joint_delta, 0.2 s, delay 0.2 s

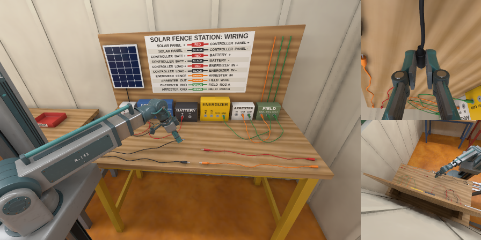R joints -51 93 43 43 -11 -75 32, 470 454 82, 35 13 -93, -34 94 0, 11. Torso joints 630. Base. Camera 596 -264 673, -13 83 -54, 99 12 -5

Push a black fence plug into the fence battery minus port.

R497499524524576534278489
